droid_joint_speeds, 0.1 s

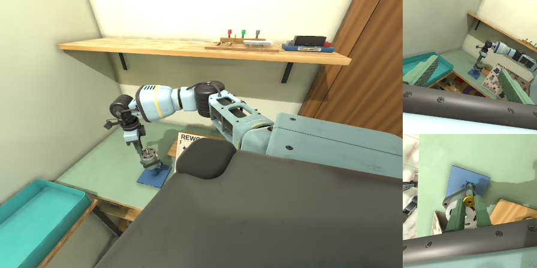R joints 100 47 -96 77 -90 83 -14, 549 -347 177, 0 -1 -100, 71 -71 0, 18. L joints 3 42 64 137 -56 75 -7, 274 349 470, 62 -78 -7, -75 -62 21, 110. Torso joints 497. Base. Head -61 39. Camera 84 -75 633, 38 -68 -63, -87 -49 0

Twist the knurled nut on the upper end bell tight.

[-0.04, -0.02, 0.06, -0.01, -0.02, 0.03, 2.09, 0.92, 0.00, 0.00, -0.01, 0.00, 0.00, 0.00, 0.00, 0.00, 0.000, 0.000, 0.000, 0.00, 0.00, 0.00]
